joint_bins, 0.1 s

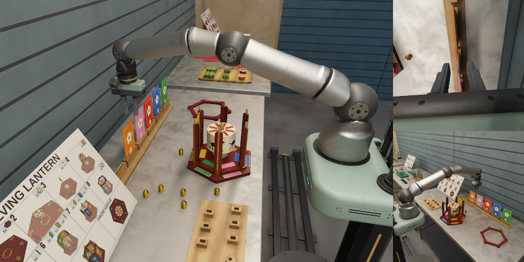R joints 3 64 -7 38 7 77 -98, 760 -62 1014, 2 0 -100, 100 1 2, 28. Torso joints 595. Base. Camera 322 841 1514, 18 -84 -52, -98 -21 0

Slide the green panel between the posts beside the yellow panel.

128 129 128 127 128 128 128 64 128 128 124 128
